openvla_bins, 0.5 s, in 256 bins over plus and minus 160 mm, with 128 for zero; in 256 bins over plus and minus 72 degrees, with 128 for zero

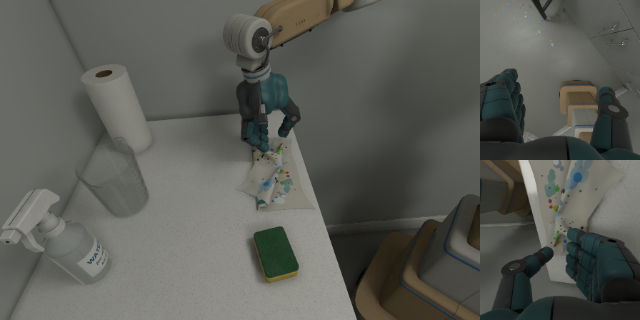R 87 -77 698, 27 60 75, -96 15 23, 26, tips 0 -27 180, 43 24 184, 14 24 184, -14 24 184, -43 24 184. L 506 477 82, 6 71 70, -75 -43 51, 156, tips 0 97 180, 43 -93 183, 14 -93 183, -14 -93 183, -43 -93 183. Camera 516, -6 -71 -70

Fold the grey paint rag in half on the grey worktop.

106 169 94 126 137 156 43 128 128 128 128 128 128 128 128 128 128 128 128 128 128 128 128 128 128 128 128 128 255 128 128 128 128 128 128 128 128 128 128 128 128 128 128 128
